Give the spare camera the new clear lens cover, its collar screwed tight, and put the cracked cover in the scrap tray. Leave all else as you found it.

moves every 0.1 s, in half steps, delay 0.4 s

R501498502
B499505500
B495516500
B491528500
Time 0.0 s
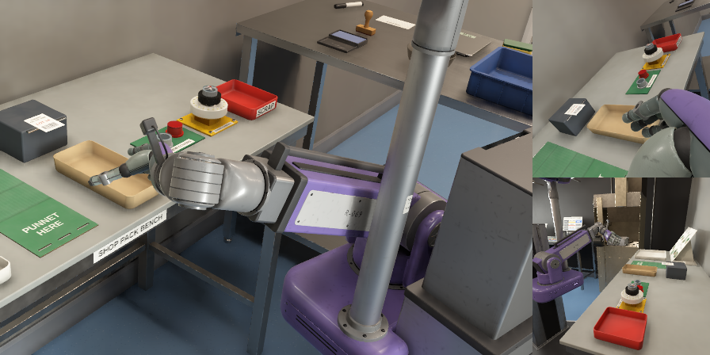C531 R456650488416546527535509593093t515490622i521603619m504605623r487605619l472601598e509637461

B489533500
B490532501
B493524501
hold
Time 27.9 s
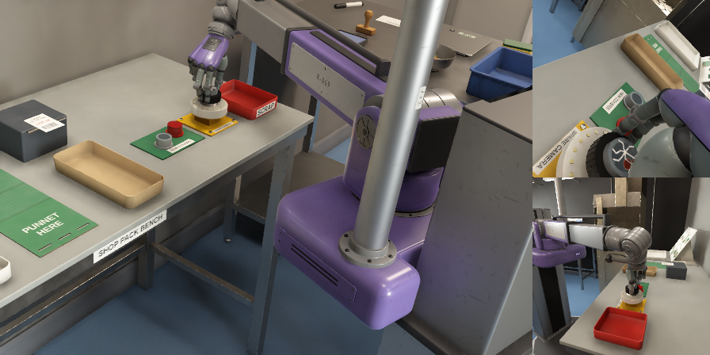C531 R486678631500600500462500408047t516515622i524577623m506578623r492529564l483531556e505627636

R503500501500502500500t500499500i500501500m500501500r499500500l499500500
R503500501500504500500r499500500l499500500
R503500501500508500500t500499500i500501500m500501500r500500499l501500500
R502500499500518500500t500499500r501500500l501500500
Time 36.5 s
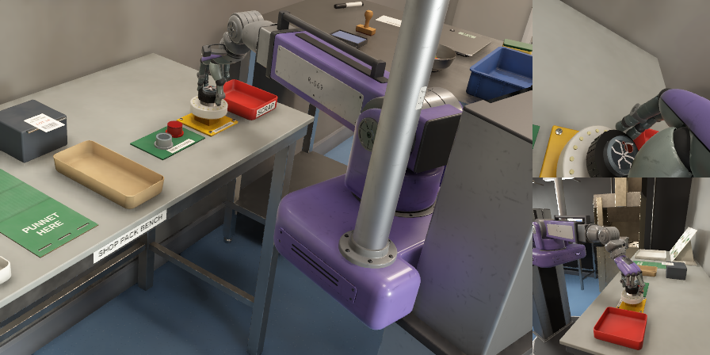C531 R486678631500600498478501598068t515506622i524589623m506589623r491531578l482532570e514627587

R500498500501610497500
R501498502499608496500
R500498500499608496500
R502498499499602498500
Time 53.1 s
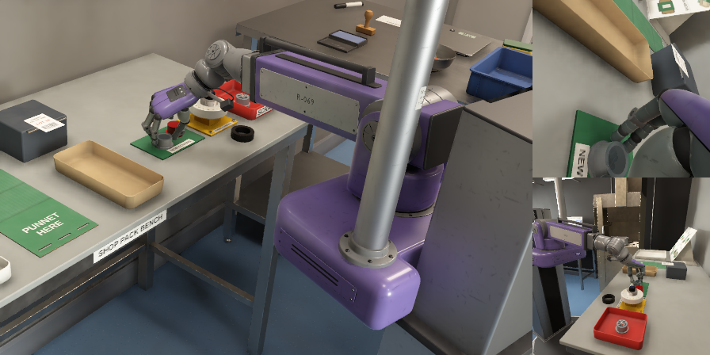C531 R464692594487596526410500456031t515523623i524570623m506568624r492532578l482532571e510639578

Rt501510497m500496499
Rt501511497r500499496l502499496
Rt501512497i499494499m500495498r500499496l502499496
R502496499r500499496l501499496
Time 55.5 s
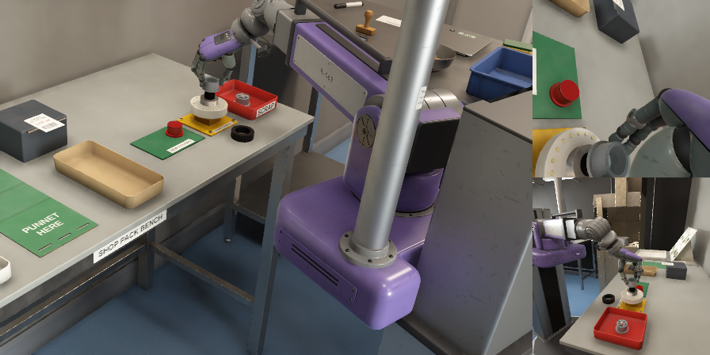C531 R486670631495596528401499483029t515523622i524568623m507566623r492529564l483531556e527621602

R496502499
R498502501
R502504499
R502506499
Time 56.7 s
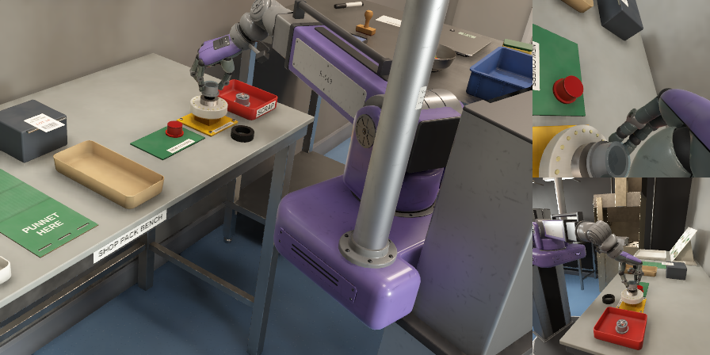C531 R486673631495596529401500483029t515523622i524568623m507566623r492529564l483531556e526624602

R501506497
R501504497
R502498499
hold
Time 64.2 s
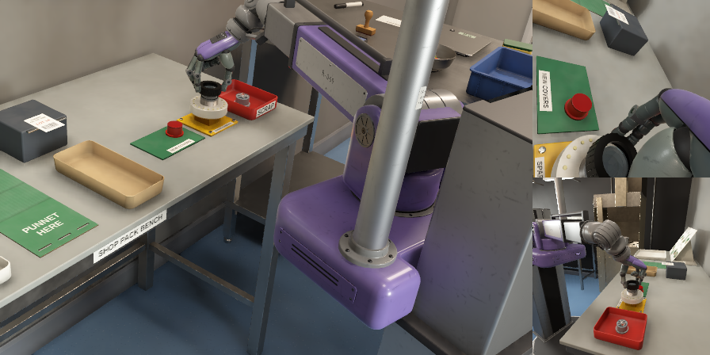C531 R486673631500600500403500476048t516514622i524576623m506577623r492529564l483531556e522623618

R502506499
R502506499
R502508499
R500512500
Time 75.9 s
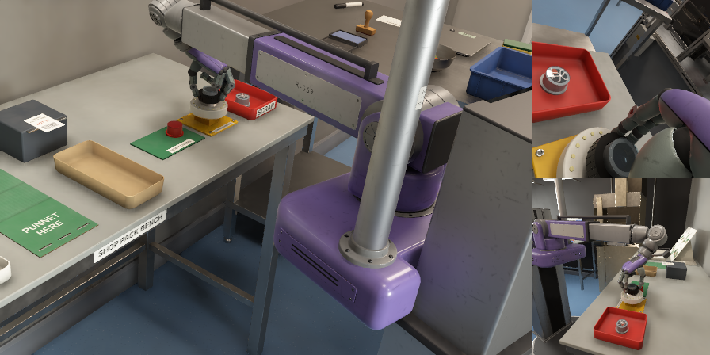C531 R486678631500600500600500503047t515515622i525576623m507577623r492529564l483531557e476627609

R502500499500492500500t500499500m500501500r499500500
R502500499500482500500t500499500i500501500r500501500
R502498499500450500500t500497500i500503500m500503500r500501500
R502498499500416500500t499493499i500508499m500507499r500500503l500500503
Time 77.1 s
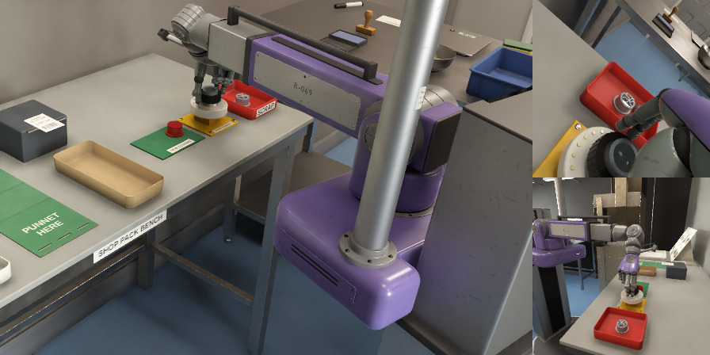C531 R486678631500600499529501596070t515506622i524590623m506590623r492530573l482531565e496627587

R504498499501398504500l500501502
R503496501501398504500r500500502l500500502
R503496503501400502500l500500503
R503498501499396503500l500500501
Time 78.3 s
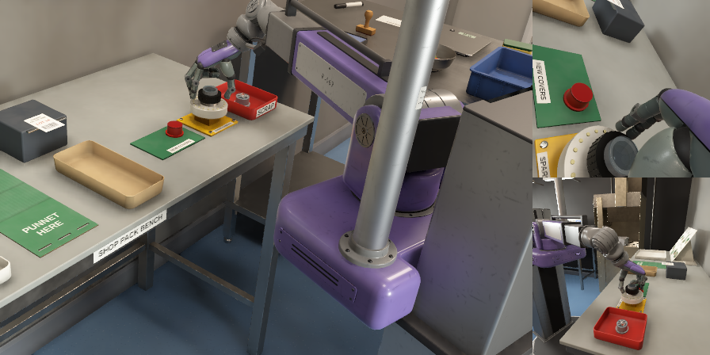C531 R486678631500600501409500458069t515506622i524589623m506590623r492531578l482532570e522627621

R502496499497440499500
hold
hold
hold
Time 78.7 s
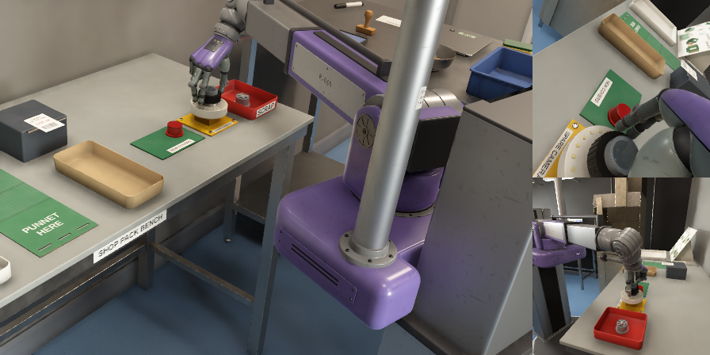C531 R486678632499600501458500409069t515506622i524589623m506590623r492531578l482532570e508628635

Ri500496500m500499499
Rt500504500i500493500m500495499
Rt500507500i500490500m500492500
R502498499500502500500t500510500i500490500m500490500
Rt500509500i500489500m500489500
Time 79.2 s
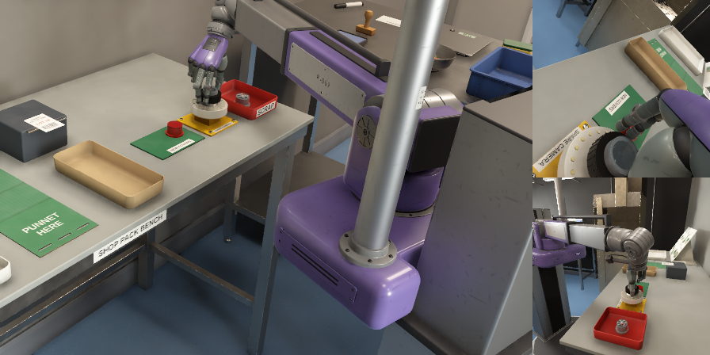C531 R486678631500600500462500408068t515506622i524588623m506589623r492531578l482532570e505628636

R502498499500504500500t500507500i500499500m500489500
R502498499500508500500t500498500i499498500m500499500
R503498501501516502500t501506499i499495500m500497499r500499497l501499498
R503500501501550502500t502514498i499490500m500493498r500499496l501499496
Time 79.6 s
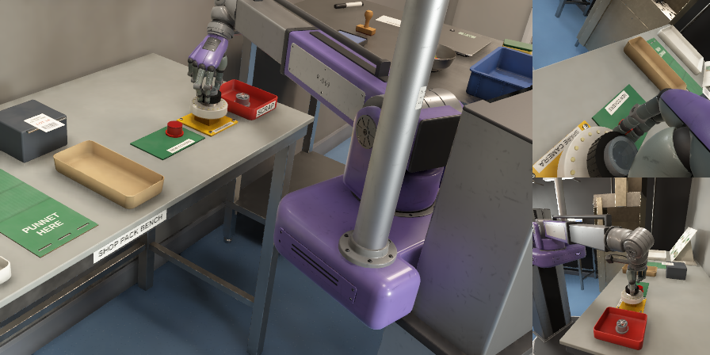C531 R486678631500600500461500408050t515514622i524579623m506579623r492531578l482532570e505628636

R502500499500584500500t502517497i499489499m500491498r500499496l502499496
R502500499500598500500t501517496i499486498m499488497r500499496l502499496
R502500499500602500500t501519496i498485498m499487497r500499496l502500496
R502498499501602502500r500499496l501499496
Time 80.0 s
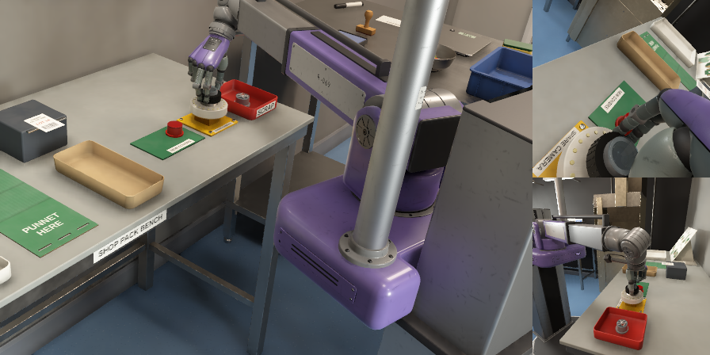C531 R486678631500600500444500417049t515515622i524579623m506579623r492531576l482532568e510628634

R502500499503602501500r500499496l501499496
R504500499502602499500t501520496r500499496l500499496
R504500499502604499500r500499496
R504500499503602501500r500499496
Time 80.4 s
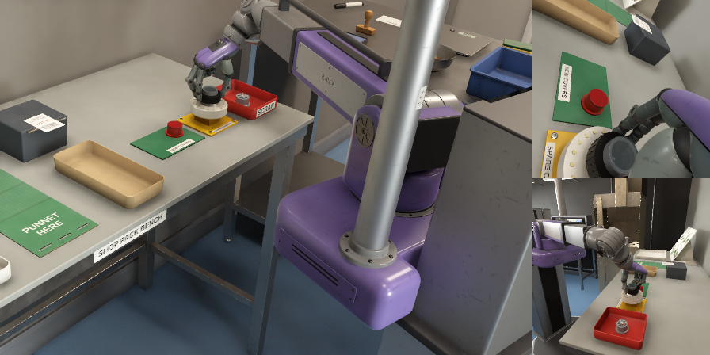C531 R486678631500600499403500477048t515515622i524577623m506577623r492530572l484531563e522628619

R504500499503602501500r500499496l500501499
R504500499502604499500
R501500497502604499500
R501500497502602499500r500501498l500501499
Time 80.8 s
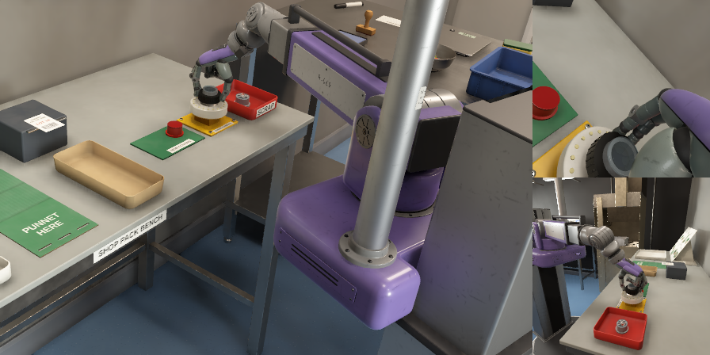C531 R486678631500600499414501551048t515515622i524577623m506577623r492528568l483530559e524627599

R501500497501602497500
R502500499501602497500
R502500499501604497500r499501498l501500500
R502500499501604497500
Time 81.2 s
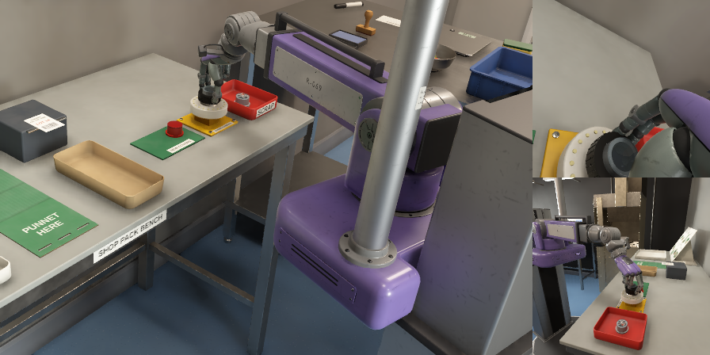C531 R486678631499600499483501599048t515515622i524577623m506577623r492528565l483531557e513627586

R500500500499604498500
R500500500499604498500
R500500500499604498500
R500500500497602499500
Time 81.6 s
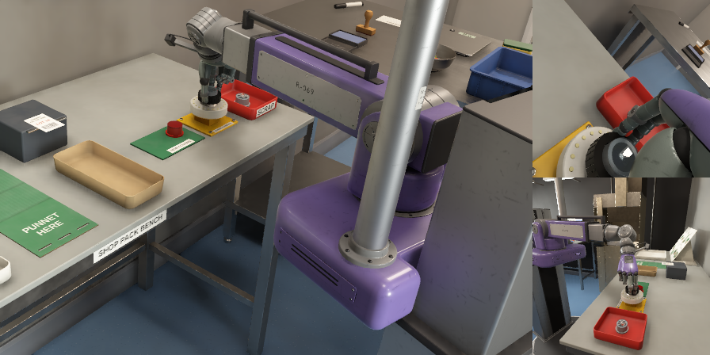C531 R486678631499600500548501588047t514515622i524577623m506577623r492529564l483531556e494628587

R500500500497594499500
R500500500497560499500
R500500500497522499500
hold
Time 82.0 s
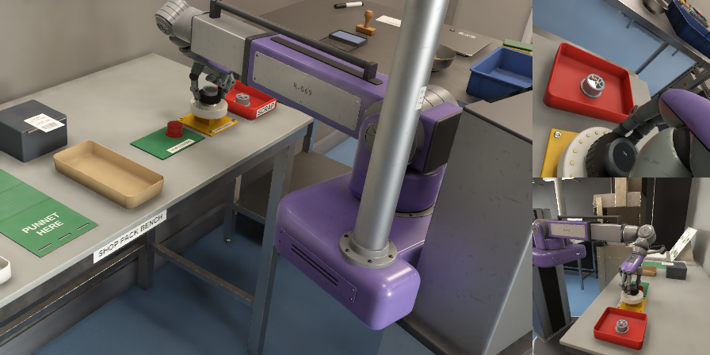C531 R486678631499600501598501521047t514515622i524577623m505577623r492529564l483531556e479628601

hold
Rt502510498i499493499m500494499r500500499
Rt499500500i501500500m501500500r500500501l500500501
R502500499500498500500t500499500i500501500m500501500r499500500l499500500
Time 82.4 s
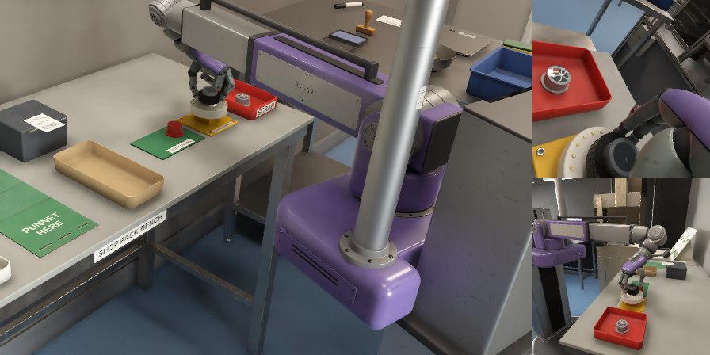C531 R486678631500600500600500503048t513515622i524577623m505577623r492529564l483531556e476628608

R502500499500496500500r500500499l500500499
R502500499500492500500t500499500i499500500m500501500r500500499l501500500
R502498499500482500500t500499500i500501500m500501500l501500500
R502498499500450500500t500495500i500505500m500505500r500500501l500500501
R502498499500418500500t501492500i500510500m500509500r500501507l500500502
R501498497501400502500i500510500m501509500r500501506l500500507
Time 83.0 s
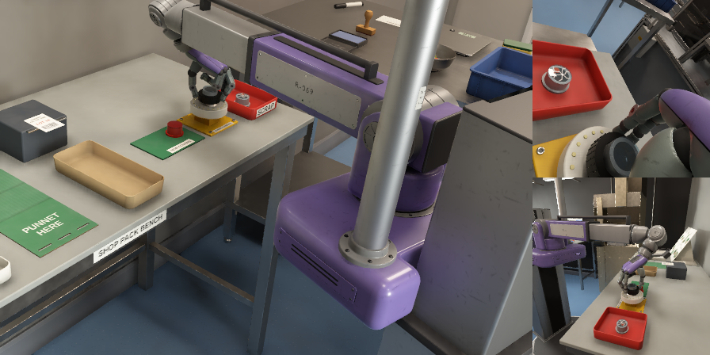C531 R486679631500600500600500507051t513513622i524579623m505579623r492529564l483531556e476628608

R501498497503398501500t501497500i500505500m501505500r499502509l500501510
R504498499503396501500t501500500r499502507l499501507
R504498499503398501500r500500505l499501505
R503498497501398502500r500501503
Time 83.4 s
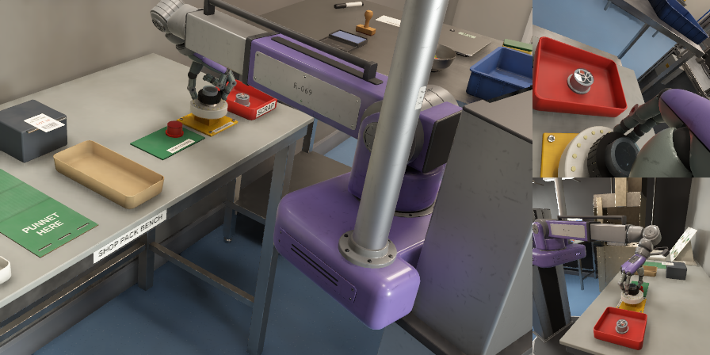C531 R486679631500600499588500548064t514507622i524587623m505586623r492529568l483531557e483628596

R504498499501398502500l500500505
R502498499501396502500
R502498499501398504500r500500501
R504498501501398504500
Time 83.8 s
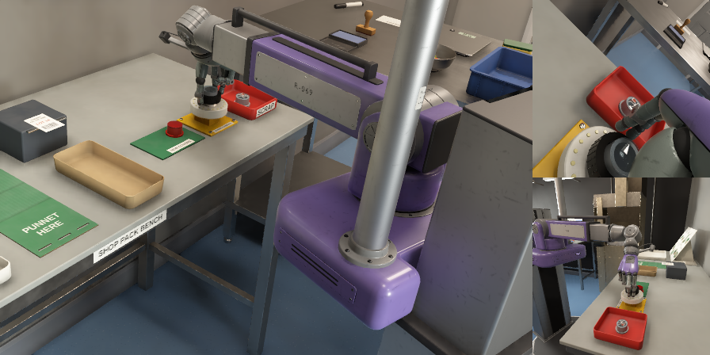C531 R486679631501600499530501596068t515506622i524589623m506589623r491531576l482532566e501628585

R504498501501400504500
R503498501501398502500
R501498502499396503500
R501496502499396503500
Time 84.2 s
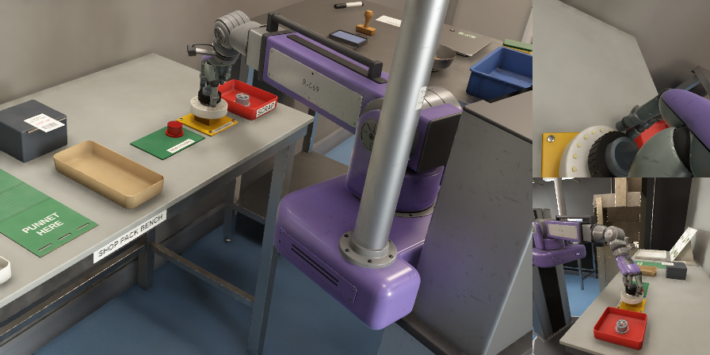C531 R486679631501600499455501589068t515506622i524589623m506589623r491532578l482532570e518628589

R503496501499398503500
R502498499497398503500
R502498499496398501500
R500498500498396501500
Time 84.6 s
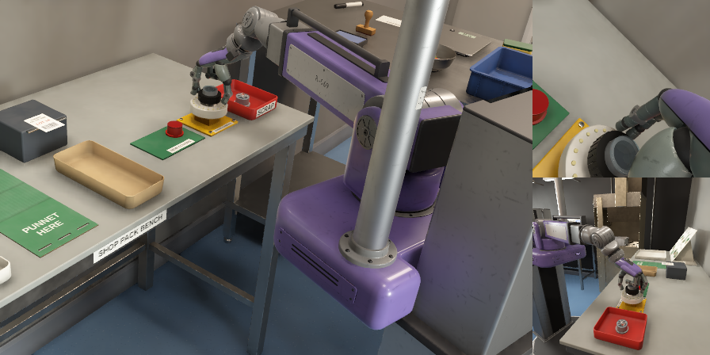C531 R486679631501600501406501533068t515506622i524589623m506589623r491531578l482532570e525628605

R500498500498398501500
R502498499497398499500
R502498499497404499500
R500496500497440499500
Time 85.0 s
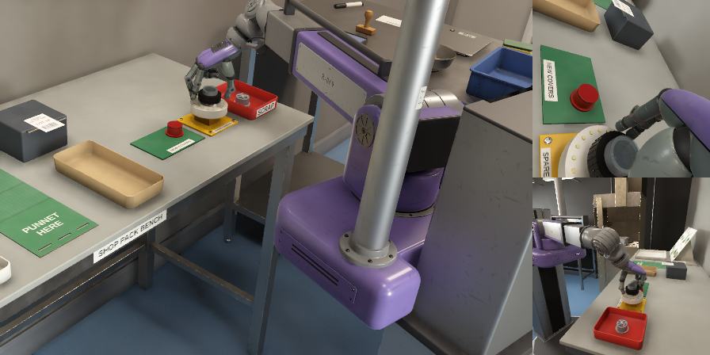C531 R486679631500600501414501449068t515506622i524589623m506589623r491531578l482532570e519628625

R500496500
hold
hold
Rt500502500m500498500
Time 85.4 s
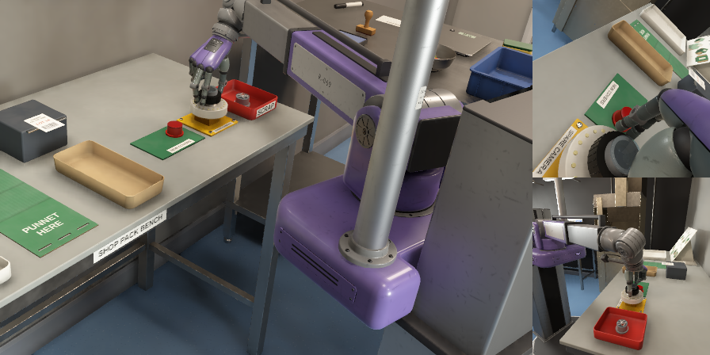C531 R486679631499600501458500409068t515506622i524589623m506589623r491531578l482532570e506628636

Rt500505500i500497500m500495500
Rt500509500i500493500m500492500
R502498499500502500500t500511500i500490500m500490500
Ri500489500m500489500
R502498499500504500500t500506500i500489500m500489500
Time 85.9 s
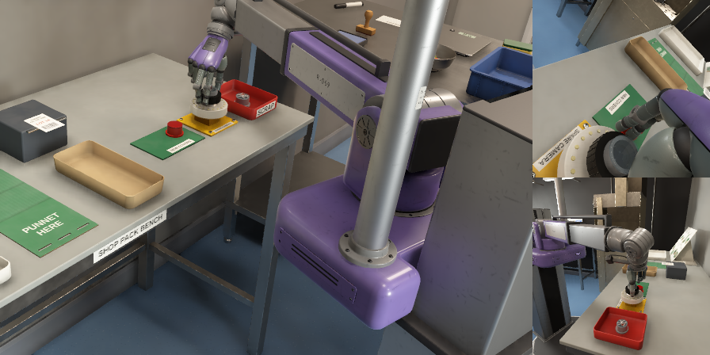C531 R486679631500600500462500408063t515509622i524587623m506586623r491531578l482532570e505628636

R502498499500508500500t500496499i500499500m500498499
R502500499500518500500t501505499i499497500m500496498r500499497l501500498
R503500501500550500500t502514497i499494499m499492497r500499496l502499496
R503498501500584500500t502518497i499492499m499491498r500499496
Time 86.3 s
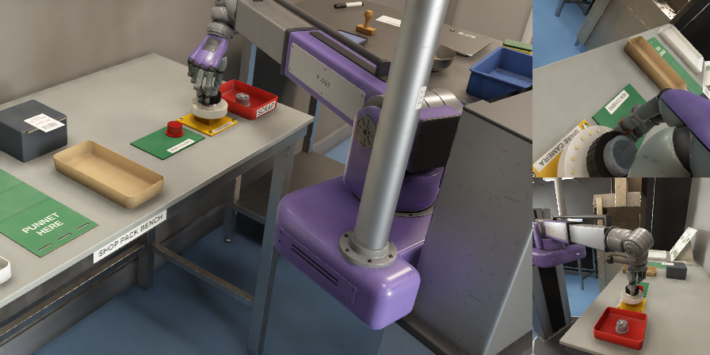C531 R486678631500600500459500409049t514514623i524578623m507578624r491531578l482532570e505628636

R504498499501598502500i499489499m500488498r500499496l502499496
R504498499501602502500t501518496i499488499m500487497r500499496l501499496
R503498497501602502500r500499496l501499496
R503498497503602501500r500499496l501499496
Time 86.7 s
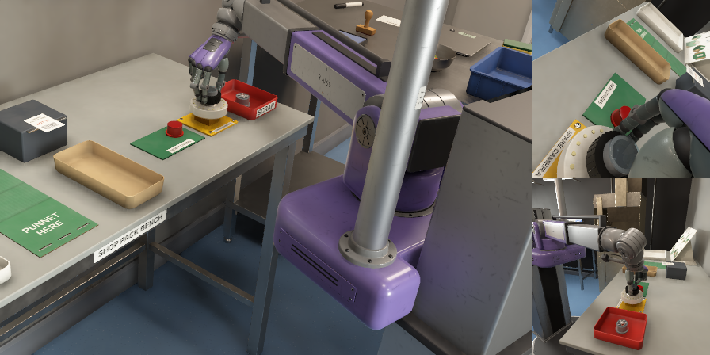C531 R486679632501600500430500428048t515516622i524579623m506578623r492531575l483531567e513628631

R504498499502604499500r500499496l501500497
R502498499500604500500t503518496r500499496
R501498497503602501500r500499496l500501498
R503500497503602501500
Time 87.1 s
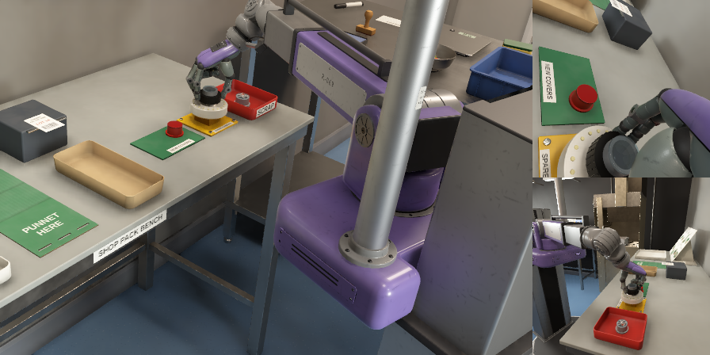C531 R486679631500600500400500496047t514516622i524578623m506578623r492529571l484530562e524628614

R503500497502602499500m500488498r500500496l500501499
R501498497502602499500
R499498498502602499500
R499500498501604497500t501518496r500500497l500500499
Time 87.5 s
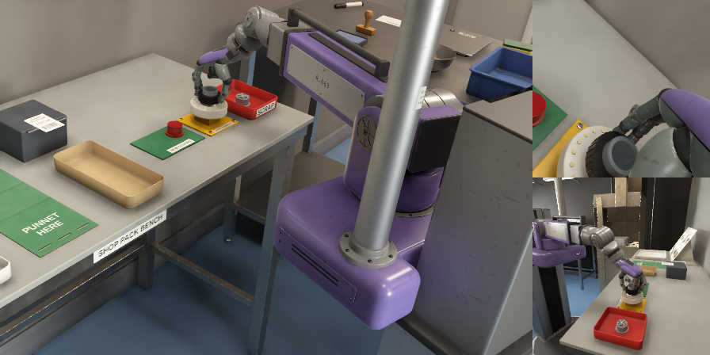C531 R486679632500600499433501574047t515516622i524578623m506577623r492528567l483530558e522628595

R499500498501602497500
R499500498501602497500
R500500500499604498500
R500500500499604498500
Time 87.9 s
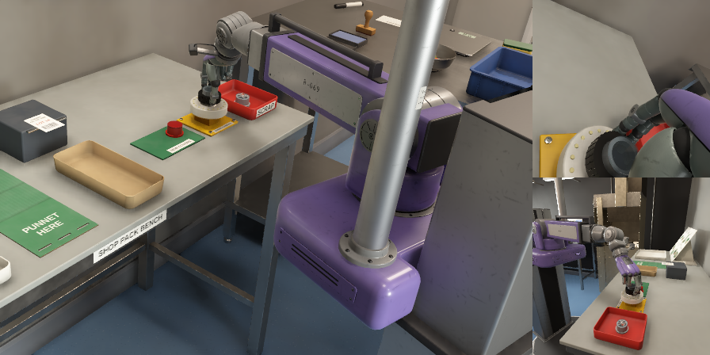C531 R486679631499600499493501600047t515516622i524578623m506577623r492528566l483531557e508628585

R500500500499604498500
R500500500499604498500
R500500500497604499500
R501500502497594499500
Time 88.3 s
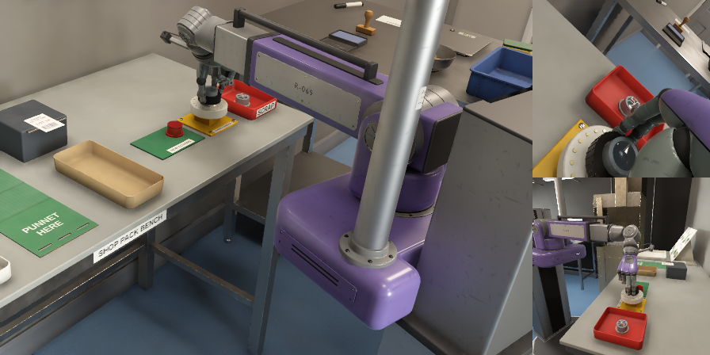C531 R486679631499600500571501570047t514516622i524578623m506577623r492528565l483531556e490628590

R501500502497560499500
R501498502497522499500
Rt505518497i498489499m500488497r500501498
hold
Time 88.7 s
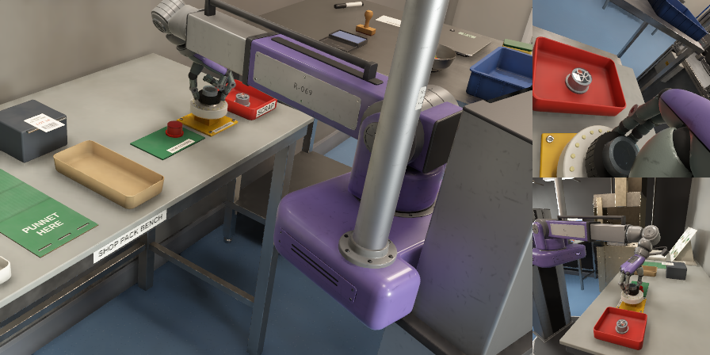C531 R486679631499600501599501513047t514516622i524578623m506577623r492528564l483531556e477628605

R502500499500500500500t503514498i499492500m500491498r500500499
Rt500505499i500497500m500497499
R501498502500498500500t499500500i501500500m500501500r500499501
Rt499500500i500501500m500501500
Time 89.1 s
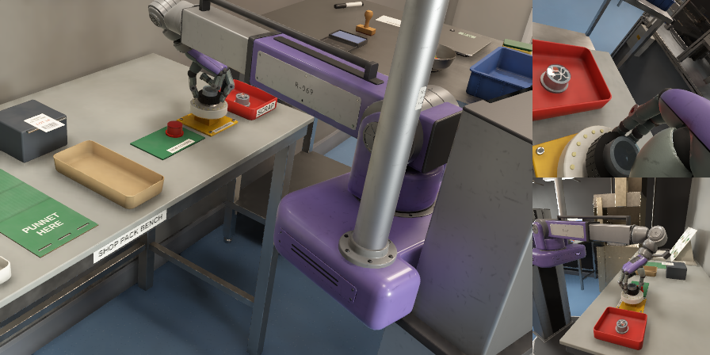C531 R486679631500600500600500503047t514515622i524578623m506577623r492529564l483531556e476628608

R503500501500496500500t499499500i500501500m500501500
R502500499500492500500i500501500m500501500
R502498499500482500500t500497500i500503500m500503500
R502498499500448500500t501493500i500506500m500508500r500500503l500500503
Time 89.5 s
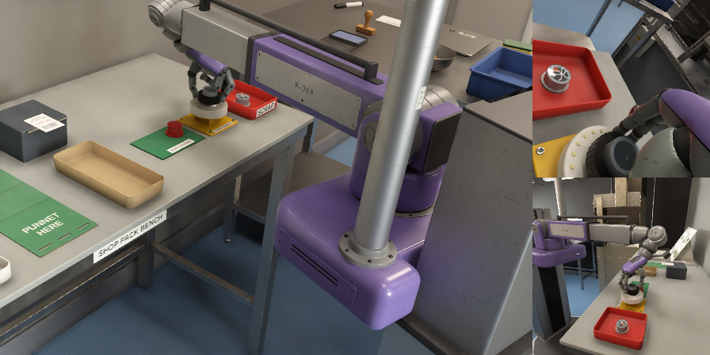C531 R486679631500600500600500504051t513514622i524579623m506579623r492528565l483531556e476628608

R502498499501412502500t501491500i500509500m500510500r499501506l500500508
R503498497501396502500t501495500m500507500l500500506
R503498497500392500500t501498500i499503500r499503507l500501509
R501498497502392499500m500500499
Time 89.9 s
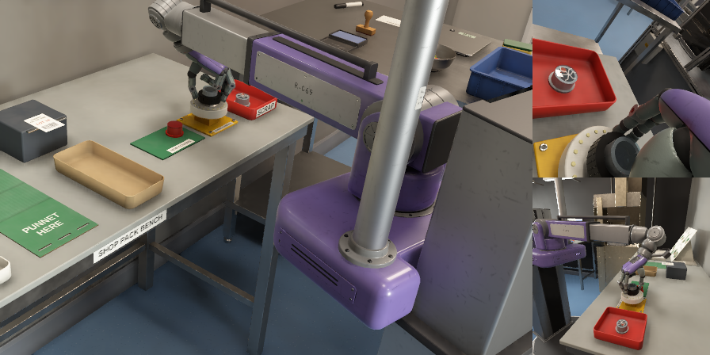C531 R486679632500600499595500532060t514509622i524584623m506585623r492528567l483531558e478628603

R502498499503392501500r500502505l500501505
R503498497501392504500l500501504
R504498499501392504500r500500502
R504498499501392502500
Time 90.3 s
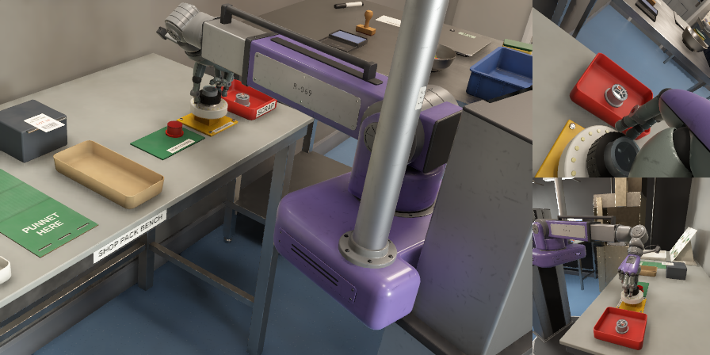C531 R486679631501600499542501591069t515506622i524589623m506589623r491531575l483531567e492628588

R504498499501392502500l500501502
R503498501501392504500
R503498501501394504500
R503498501499392504500
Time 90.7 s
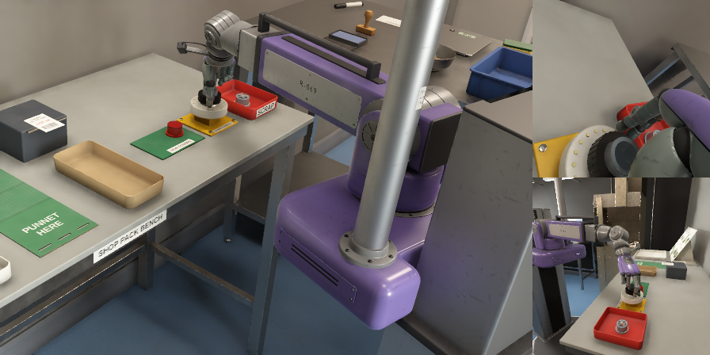C531 R486679631501600499473502596069t515506622i523589623m506589623r491531578l482532569e512628586

R503498501499390503500
R501498502499392503500
R500498500499392503500
R502498499496390501500
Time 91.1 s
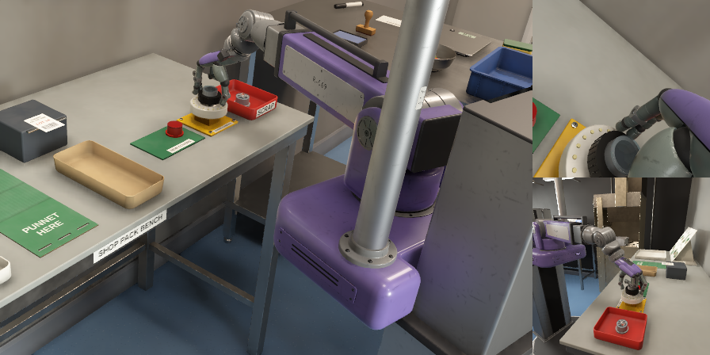C531 R486679631501600500412501547069t515506622i523589623m506589623r491531579l482532570e524628599

R502498499496392499500
R501496502498390501500
R500496500498398501500
R500498500496436499500
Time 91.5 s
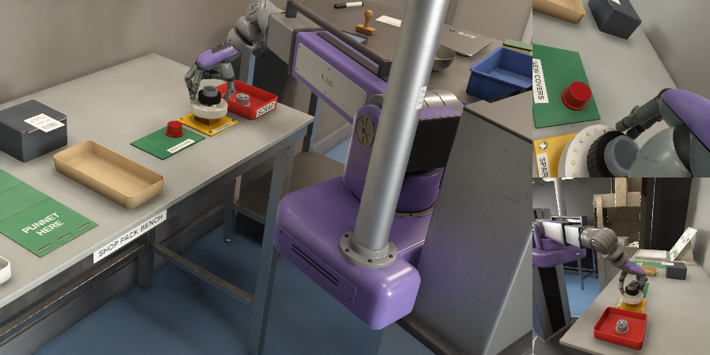C531 R486679631500600501409501459069t515506622i523589623m506589623r491531579l482532570e522628620

hold
hold
R501496497500500500500
Rt500502500m500498500
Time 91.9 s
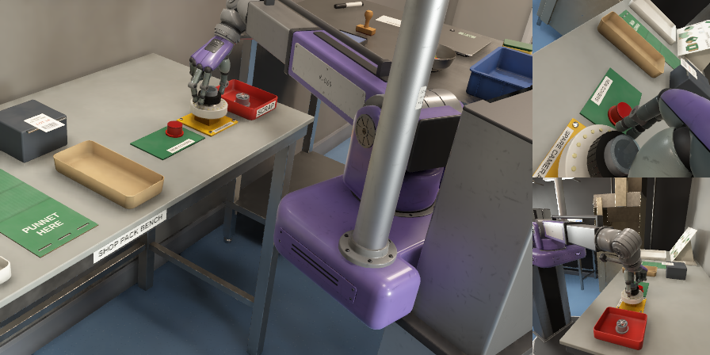C531 R486679632500600500446500416069t515506622i523589623m506589623r491531579l482532570e510628634

R502498499t500506500i500497500m500495500
Rt500509500i500494500m500491500
Rt500511500i500491500m500489500
R502498499500502500500i500490500m500489500
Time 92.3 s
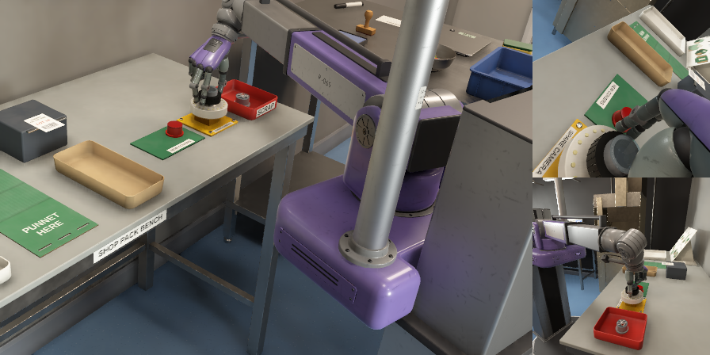C531 R486679631500600500446500416068t515506622i523589623m506589623r491531579l482532570e509628634

Rt500506500i500489500m500489500
R502498499500504500500t500495500i500499500m500499500
R502498499500508500500t501513498i499494500m500492498r500499497l500500499
R503500501500518500500t503531491i499486498m500484495r500499496l501499496
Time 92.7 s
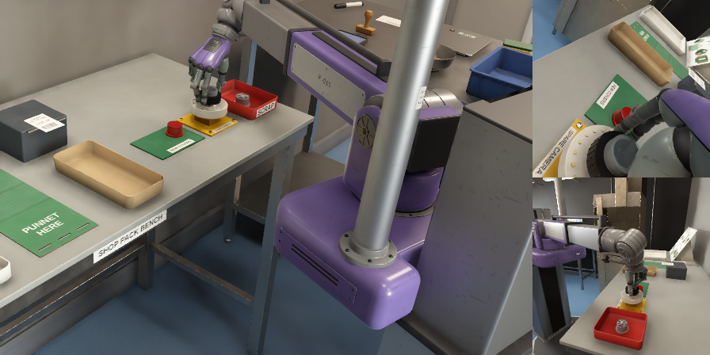C531 R486679631500600500446500416050t515515622i523580623m506579623r491531579l482532570e509628634

R503500501500552500500t504543484i498477496m499476492
R502498499500586500500t504540485r500499496l502499496
R504498499500602500500t504543482i497473494m499472490r500499496l502500496
R502498499502606499500r500499496l501500496
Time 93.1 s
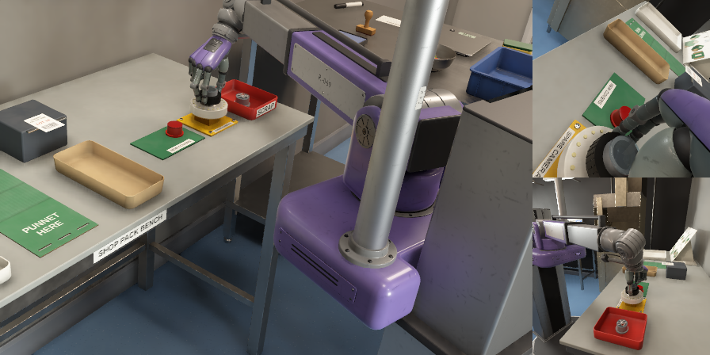C531 R486679631500600500440500420048t515516622i524578623m506578623r491531577l482532569e511628633

R502500499503606501500r500499496l501499496
R502500499503606501500r500499496l500499496
R504500499502604499500r500499496l500500496
R504500499502606499500r500499496
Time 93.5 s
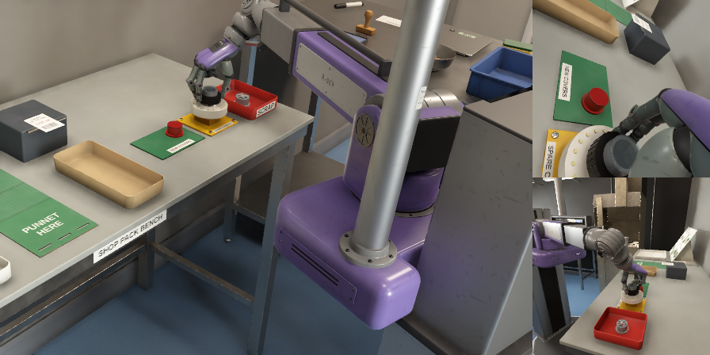C531 R486679631501600499402501478046t515516622i524577623m506577623r492530573l484531563e522628619

R502500499502606499500r500499496l500501498
R501500497502606499500
R501500497502606499500r500500497
R502500499502602499500
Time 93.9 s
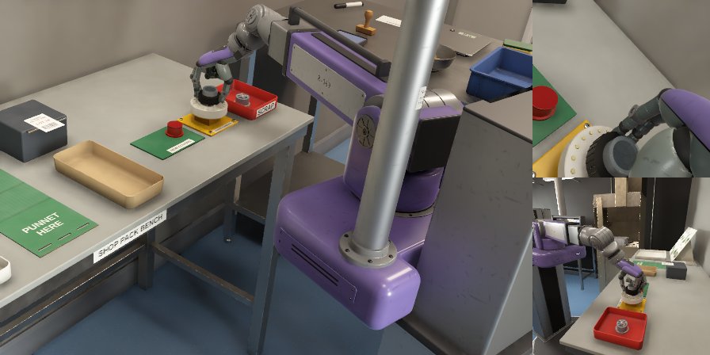C531 R486679631500600499422501563046t515516622i524577623m506577623r492528568l483531558e523628598

R502498499501588497500
R502498499501572497500
R502500499501566497500
R504500499499562498500r500501498l501500500
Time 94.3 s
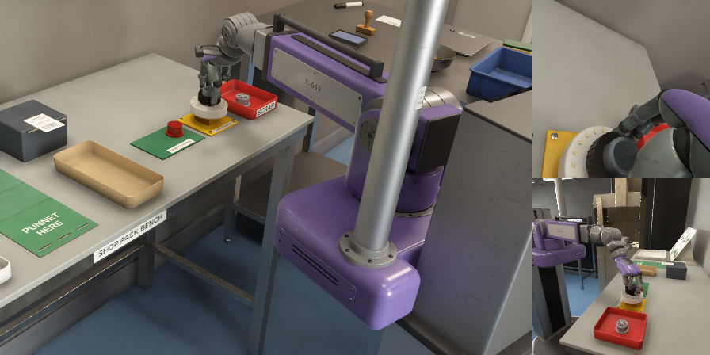C531 R486679631499600499488500599046t514516622i524577623m506577623r492528565l483531557e511628586

R504498499499562498500
R504498499499564498500t510544482r500501498
R504500499499564498500
R505500496499562498500t514544481m497471489
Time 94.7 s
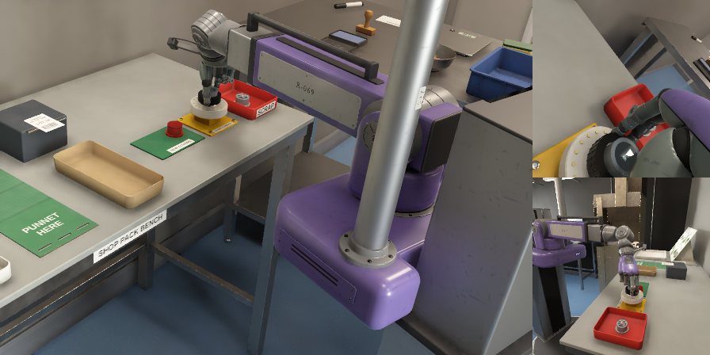C531 R486679632499600500530500595046t511516622i525576623m507578623r492528565l483531557e499628585

R507498496497550499500t520543482i495477495
R505496496500478500500t525543482m496469489
R504496499t527543481i492478494
hold
